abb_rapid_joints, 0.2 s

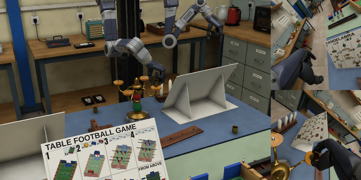R joints 4 29 -7 73 40 -94 -75, 496 -93 236, -1 0 -100, 12 99 0, 19, tips 14 28 125, 25 63 126, 6 63 125, -9 40 61, -21 40 55. L joints -11 12 68 134 8 -106 -28, 303 400 368, 1 0 -100, -88 -47 0, 43, tips 15 -7 124, 15 -87 126, 6 -44 74, -10 -40 66, -21 -39 60. Torso joints 835. Base. Camera 1809 -739 811, -85 34 -39, 38 92 -3
T_ROB_R: MoveAbsJ [3.9,29.1,-6.7,72.8,39.8,-94.1,-75.4], vmax, fine, tool0;
T_ROB_R: g_MoveTo 19.4;
T_ROB_R: Set_thumb [14.3,28.4,124.5];
T_ROB_R: Set_index [24.5,63.2,125.5];
T_ROB_R: Set_middle [6.3,62.5,125.3];
T_ROB_R: Set_ring [-9.5,39.9,60.8];
T_ROB_R: Set_little [-20.7,39.9,54.7];
T_ROB_L: MoveAbsJ [-10.9,11.9,68.4,134.2,8.4,-106.1,-27.5], vmax, fine, tool0;
T_ROB_L: g_MoveTo 42.9;
T_ROB_L: Set_thumb [14.9,-7.2,124.2];
T_ROB_L: Set_index [14.9,-86.6,125.8];
T_ROB_L: Set_middle [6.2,-43.6,74.2];
T_ROB_L: Set_ring [-9.8,-40.3,66.3];
T_ROB_L: Set_little [-21.1,-38.8,59.5];
Set_torso [835.5];
Set_base [0.0,0.0,0.0];

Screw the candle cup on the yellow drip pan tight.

T_ROB_R: MoveAbsJ [0.9,19.8,-4.4,85.5,30.4,-82.3,-51.2], vmax, fine, tool0;
T_ROB_R: g_MoveTo 4.5;
T_ROB_R: Set_thumb [16.5,47.8,118.6];
T_ROB_R: Set_index [22.8,55.6,123.3];
T_ROB_R: Set_middle [5.5,54.7,121.6];
T_ROB_R: Set_ring [-9.5,39.9,57.8];
T_ROB_R: Set_little [-20.7,39.9,52.7];
T_ROB_L: MoveAbsJ [-10.9,12.0,68.3,134.0,8.2,-106.0,-27.6], vmax, fine, tool0;
T_ROB_L: Set_thumb [14.9,-6.9,124.3];
T_ROB_L: Set_index [14.9,-86.8,125.8];
T_ROB_L: Set_middle [6.2,-43.6,74.3];
T_ROB_L: Set_ring [-9.9,-40.3,66.3];
T_ROB_L: Set_little [-20.8,-38.9,59.6];
